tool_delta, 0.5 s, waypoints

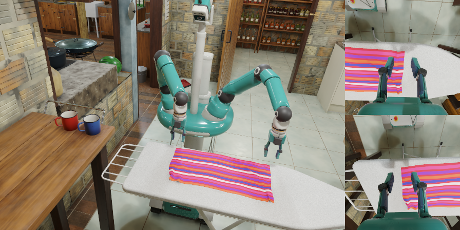R 66 788 1133, 0 100 0, 97 0 -24, 44. L 532 784 1013, 1 100 0, 97 -1 -24, 44. Camera 1737, 2 50 87, 100 -5 0

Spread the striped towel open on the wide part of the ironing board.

R500500500 L495501556500500500488
